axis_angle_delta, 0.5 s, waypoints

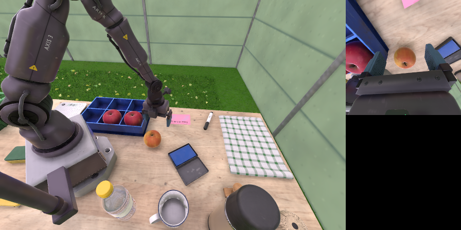R 327 -56 100, 0 0 -100, 57 -82 0, 94. Camera 122 -416 530, 45 56 -70, 78 -63 0

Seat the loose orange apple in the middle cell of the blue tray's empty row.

position: -2.6 -1.5 0.5; rotation: 0.00 0.00 1.00 9.7
